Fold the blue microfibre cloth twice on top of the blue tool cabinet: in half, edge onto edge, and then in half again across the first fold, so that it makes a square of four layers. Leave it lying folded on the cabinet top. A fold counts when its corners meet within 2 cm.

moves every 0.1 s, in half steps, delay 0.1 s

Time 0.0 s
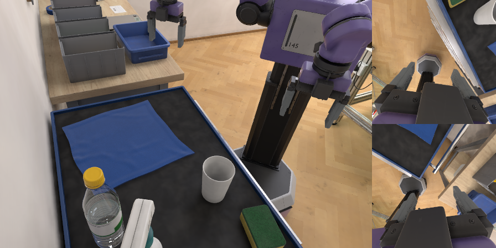C542 R488601466500600500407500536094e563514488 L577600375500600500406500535094e646538423

hold
R501500498
R502504491504496498500
R502512479510492498500e485506487
R502520460514486496500e473510480
R505530441521480494500e462514473
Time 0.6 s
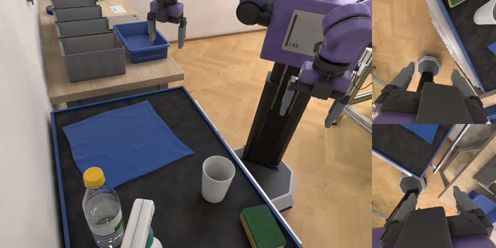C542 R489602465501600502406500534094e562514487 L577600375500600500406500535094e645538423

R509540424524474494500e452520464
R516550406526468494500e443528456
R522556390525466495500e435536453
R530560376522464495500e429546450
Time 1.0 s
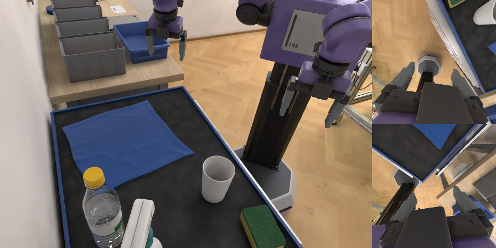C542 R490608453503599517402500520094e554518481 L577600375500600500406500535094e645538423

R537560364517466496500e425554449
R544558356510470498500e422562452
R545552352502474501500e421570457
R539542352493482502500e423576464
